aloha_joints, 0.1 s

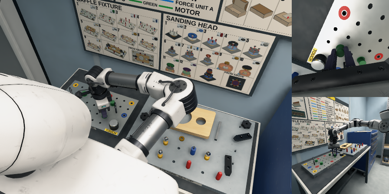R joints 24 102 -102 113 -84 75 -49, 633 231 51, 0 0 -100, 70 71 0, 21. Torso joints 555. Base. Camera 97 -208 887, 62 27 -74, 39 -92 0
[0.424, 1.773, -1.774, 1.971, -1.458, 1.309, -0.849, 0.19, 0.555, 0.000, 0.000, 0.000]

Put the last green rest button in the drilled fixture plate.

[0.423, 1.765, -1.785, 1.971, -1.471, 1.301, -0.847, 0.08, 0.555, 0.000, 0.000, 0.000]
